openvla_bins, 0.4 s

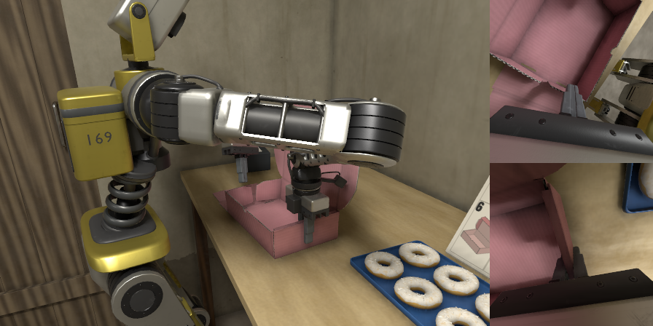R 149 178 837, 5 95 32, 43 27 -86, 9. L -6 47 1030, 8 99 -8, -71 0 -70, 0. Base. Camera 477, -5 -95 -32

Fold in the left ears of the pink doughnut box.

128 128 128 128 128 128 0 117 119 159 107 79 119 0 128 128 128
